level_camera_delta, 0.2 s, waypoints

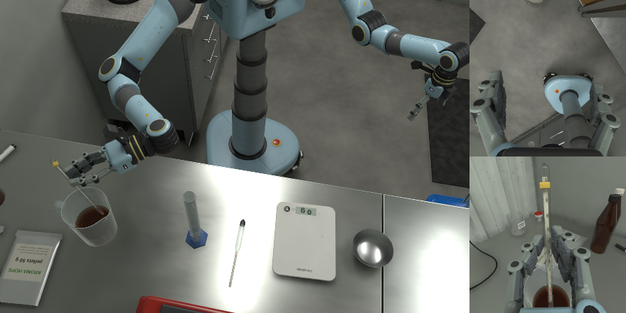R -377 837 496, -89 11 -45, -45 0 89, 11. L 609 1042 871, 0 100 0, -83 0 -56, 104. Camera 1120, 0 83 55, 100 0 0

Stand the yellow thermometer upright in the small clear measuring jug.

R485522493505500490489 L500500500
